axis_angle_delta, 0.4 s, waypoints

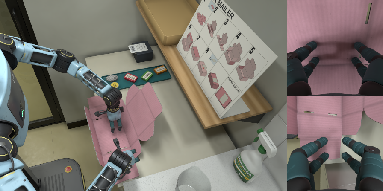R 463 -206 900, 22 38 -90, 96 4 26, 27, tips 19 -22 131, 19 22 131, -19 22 131, -19 -22 131. L 466 44 817, 0 0 -100, 1 100 0, 71, tips 18 44 131, 19 -43 131, -19 -43 131, -19 45 131. Base. Camera 340 -638 1906, 24 58 -78, 95 -31 6

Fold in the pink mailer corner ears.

right position: 5.3 -0.1 -5.1; rotation: 0.49 0.47 -0.74 32.8; thumb: 0.0 0.0 0.0; index: 0.0 0.0 0.0; middle: 0.0 0.0 0.0; ring: 0.0 0.0 0.0
left position: -0.1 0.1 -1.0; rotation: -0.69 -0.72 0.02 0.2; gripper: 7.3; thumb: 0.0 0.1 0.0; index: 0.0 -0.2 0.0; middle: 0.0 -0.2 0.0; ring: 0.0 -0.1 0.0
base: 0.0 0.0 0.0
